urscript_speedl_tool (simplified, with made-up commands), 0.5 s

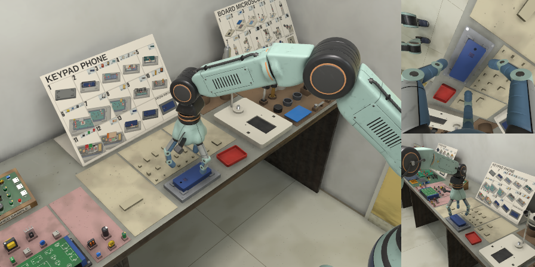R -31 783 850, 0 100 0, -69 0 73, 87, tips 0 -52 147, 44 25 147, -45 26 147. Camera 866, 0 63 78, 100 0 0

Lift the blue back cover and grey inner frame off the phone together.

speedl(in_tool([-0.002, 0.007, 0.042, 0.00, 0.00, 0.00]), a=5)
rq_move(93)
set_thumb([0.000, -0.004, 0.000])
set_index([0.007, 0.005, 0.000])
set_middle([-0.005, 0.002, 0.000])
